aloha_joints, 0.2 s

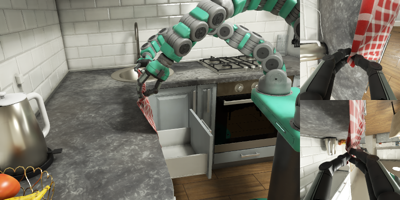R joints 20 20 -1 12 69 32 157, 772 -122 1015, 9 94 -32, -100 10 1, 0, tips 0 -6 145, 12 5 147, -12 2 146. L joints 17 5 -21 25 -112 -11 159, 729 215 1016, 61 2 -79, -75 -30 -59, 0, tips 0 9 146, 12 -3 148, -12 -4 147. Camera 598 1084 1324, 11 -93 -36, -99 -9 -6
[0.298, 0.092, -0.370, 0.433, -1.954, -0.199, 2.771, 0.00, 0.000, 0.009, 0.146, 0.012, -0.003, 0.148, -0.012, -0.004, 0.147, 0.352, 0.353, -0.018, 0.215, 1.202, 0.556, 2.746, 0.00, 0.000, -0.006, 0.145, 0.012, 0.005, 0.147, -0.012, 0.002, 0.146]

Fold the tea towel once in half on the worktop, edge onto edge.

[0.319, 0.123, -0.360, 0.415, -1.938, -0.174, 2.737, 0.00, 0.000, -0.006, 0.139, 0.012, 0.010, 0.141, -0.012, 0.008, 0.142, 0.331, 0.368, -0.011, 0.208, 1.219, 0.538, 2.771, 0.00, 0.000, 0.010, 0.137, 0.012, -0.008, 0.141, -0.012, -0.009, 0.141]
